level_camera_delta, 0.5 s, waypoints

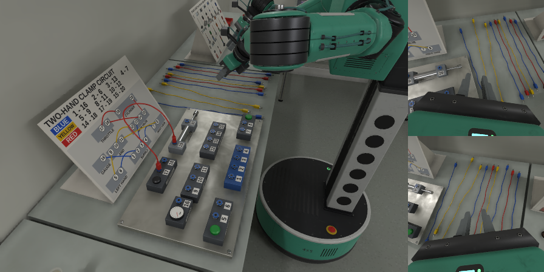R 112 487 1187, -59 80 -9, -15 0 99, 26. L 65 488 922, -45 80 39, 67 1 75, 26. Base. Camera 684, 0 65 76, 100 1 0

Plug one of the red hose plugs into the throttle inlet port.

R499500497500500500500 L499500497500500500500 B500487500
